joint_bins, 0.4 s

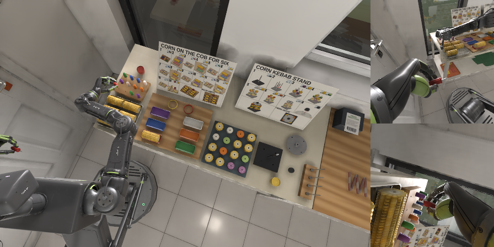R joints 76 1 -98 68 11 -87 30, 635 -39 98, 42 -78 -46, 88 47 0, 11, tips 14 35 124, 24 62 126, 6 60 125, -10 40 60, -21 40 54. L joints 68 135 -74 137 143 -50 -19, 212 324 224, -12 -51 -85, -97 24 -1, 12, tips 15 -32 124, 23 -59 125, 6 -59 125, -10 -43 56, -22 -42 51. Torso joints 353. Base. Camera 148 -497 1159, 26 3 -96, 9 -100 0

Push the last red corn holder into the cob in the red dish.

132 160 153 179 144 104 138 0 128 128 128 128 128 128 128 128 128 128 128 127 128 129 127 130 128 131 128 128 125 131 0 128 128 128 128 128 128 128 128 128 128 128 128 128 128 128 128 128 128 128
